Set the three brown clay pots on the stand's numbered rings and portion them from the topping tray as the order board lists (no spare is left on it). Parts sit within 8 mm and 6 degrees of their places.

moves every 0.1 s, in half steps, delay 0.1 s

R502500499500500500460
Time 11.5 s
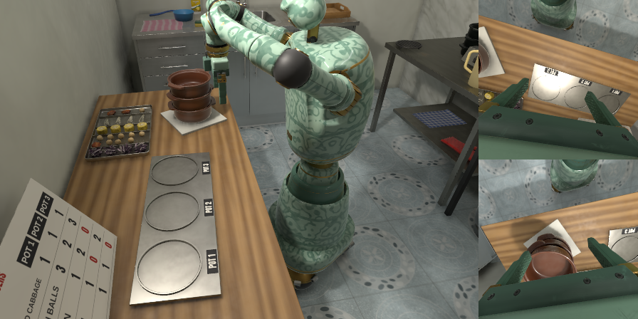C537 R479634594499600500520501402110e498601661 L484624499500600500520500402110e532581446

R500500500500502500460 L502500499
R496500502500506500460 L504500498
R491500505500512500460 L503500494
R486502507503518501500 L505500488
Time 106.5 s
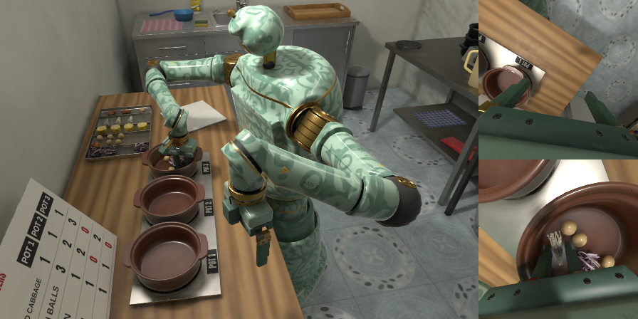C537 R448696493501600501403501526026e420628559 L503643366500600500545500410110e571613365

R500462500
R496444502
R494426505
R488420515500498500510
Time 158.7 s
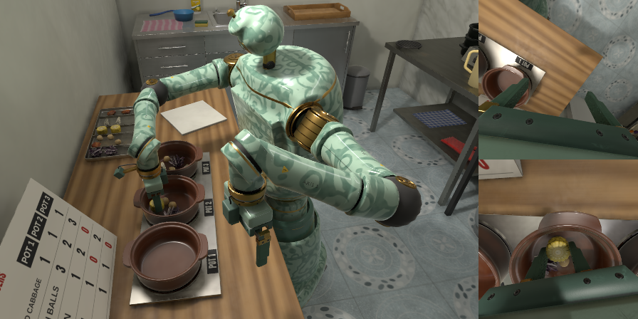C537 R435691442502600500463500593041e428629513 L503643366500600500544499410110e571613365

R499518503
hold
hold
hold
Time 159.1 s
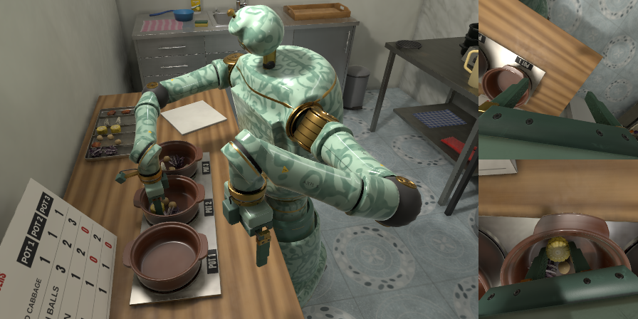C537 R435695442502600500463501593041e428631513 L503643366500600500545500410110e571613365

R500500500500500500509
hold
R501498502
R501498502
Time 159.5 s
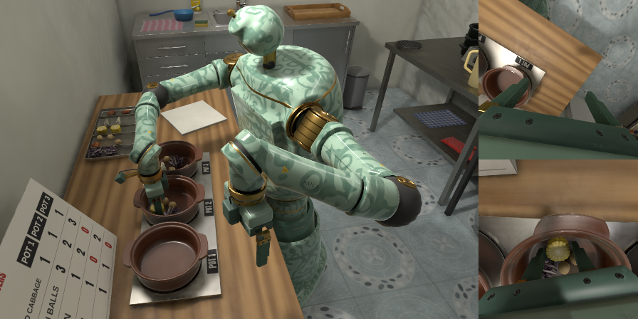C537 R435695442502600500463501593050e428631513 L503643366500600500545500410110e571613365

hold
hold
R501490502
R501478502
R500460500
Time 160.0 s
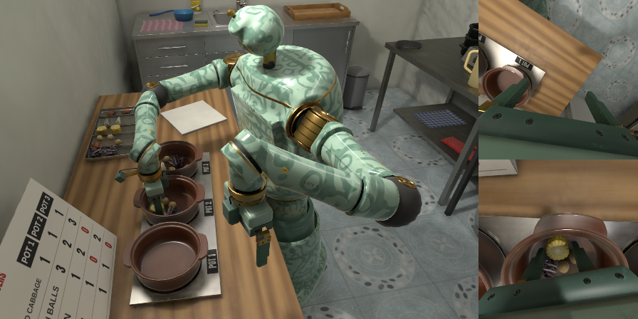C537 R435692442502600500463501593050e428630514 L503643366500600500545500410110e571613365

R499444503
R497428515500498500500
R491424530500496500500
R481444558500492500500
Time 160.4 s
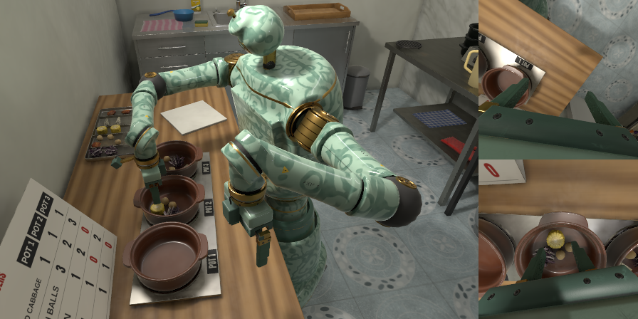C537 R434680444501600500462501592050e426623515 L503643366500600500544500410110e571613365

R470472584500490500500
R465490597500488500500
R467496601502488499500
R467500601502488499500
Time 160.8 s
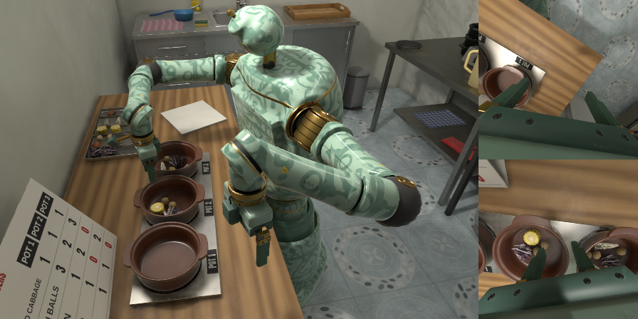C537 R427674465501600499453501589050e420617537 L503643366500600500544500410110e571613365

R465502602502486499500
R466502604502486499500
R466500604502488499500
R467498601502488499500
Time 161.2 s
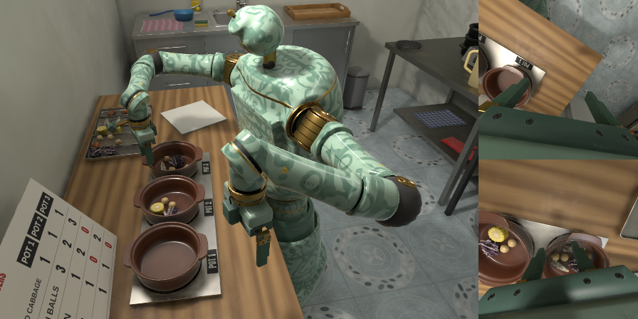C537 R420674485501600499446501584050e420616554 L503643366500600500544500410110e571613365

R469498600503488501500
R468500598503488501500
R470504597500486500500
R473504598500486500500
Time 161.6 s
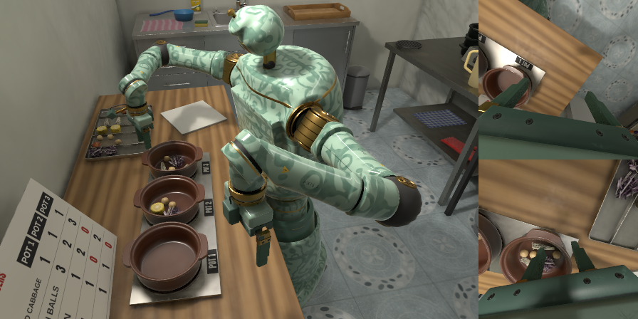C537 R412674509501600499437501578050e426616580 L503643366500600500545500410110e571613365

R473500598502488499500
R472500596502488499500
R469500595502488499500
R465498597503488501500
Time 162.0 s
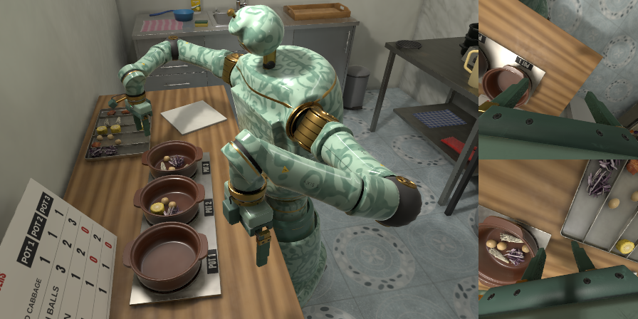C537 R406674530501600500430501571050e436617596 L503643366500600500545500410110e571613365

R464498598501488502500
R465498597500488500500
R466498599502488499500
R465502597503488501500
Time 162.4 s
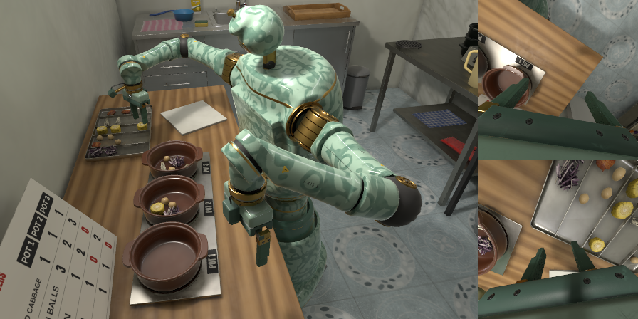C537 R399674549501600499424501565050e443618605 L503643366500600500545500410110e571613365

R467510596501486502500
R472524592500488500500
R473538582503490501500
R479554559503492501500
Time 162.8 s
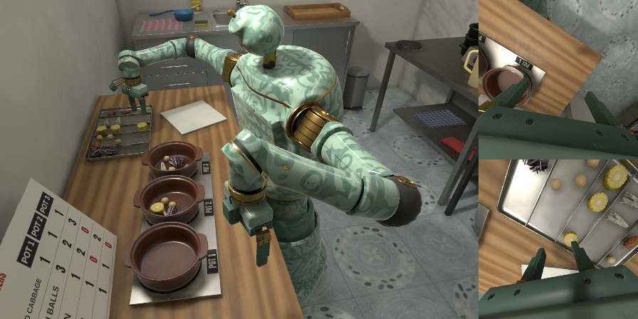C537 R392679572501600500417501556050e452622612 L503642366500600500545500410110e571613365

R488562533
R497558515
R498546505
R498532501
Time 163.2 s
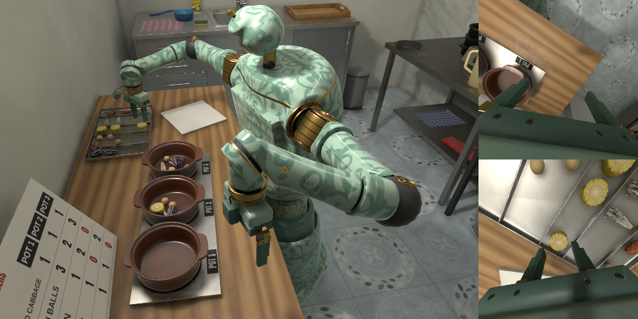C537 R390690577502600500416501555050e452623612 L503643366500600500545500410110e571613365

R499522498
R500510500
hold
hold
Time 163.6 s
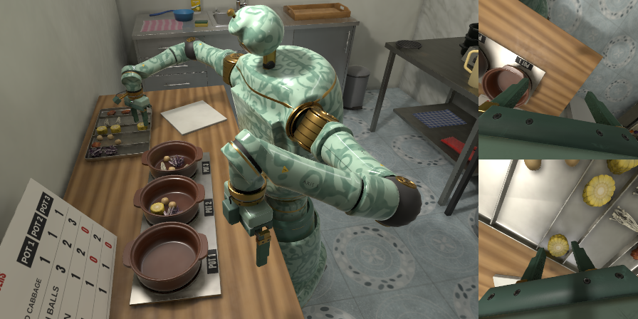C537 R390695577501600501417501555050e451624611 L503643366500600500545499410110e571613365

R500498500500498500500
hold
hold
R502500499
R502504499
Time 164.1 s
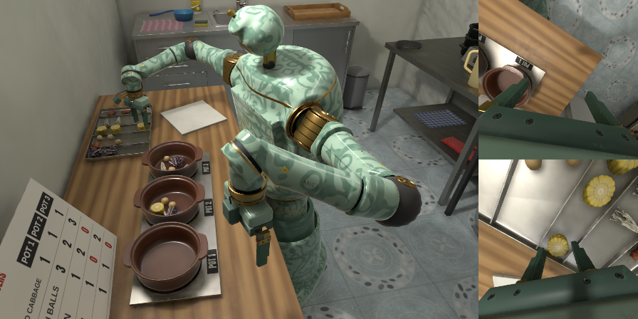C537 R390694577501600501416501554050e451624611 L503643366500600500544499410110e571613365

R502506499
R500508500
R500510500e499494498
R501508502
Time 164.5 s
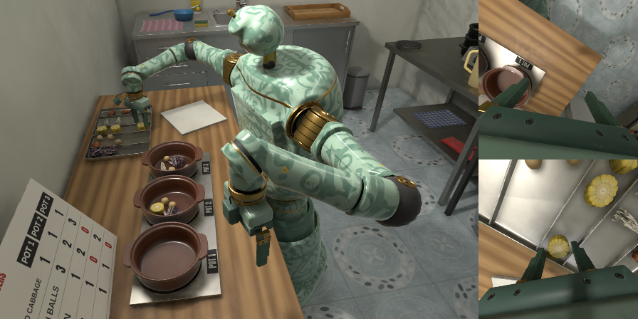C537 R390696577501600501416501554050e450623611 L503643366500600500544499410110e571613365

R503506501
R503510501
R500510500
R500506500
